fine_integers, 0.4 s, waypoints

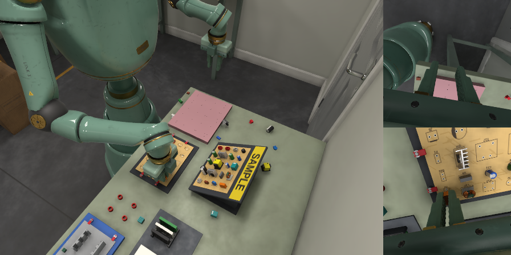R 383 -258 837, 2 0 -100, 0 100 0, 7. L 301 240 907, 0 0 -100, 100 0 0, 30. Base. Camera 650 -555 1585, -30 54 -79, 86 51 1
38318,-25849,83671,13,31241,-3,693,30081,24001,90723,22227,22172,-4,3003,0,0,0

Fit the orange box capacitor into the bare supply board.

38044,-25778,83271,70,31231,-33,464,30135,24027,90705,22184,22224,5,3003,-1,-1,0
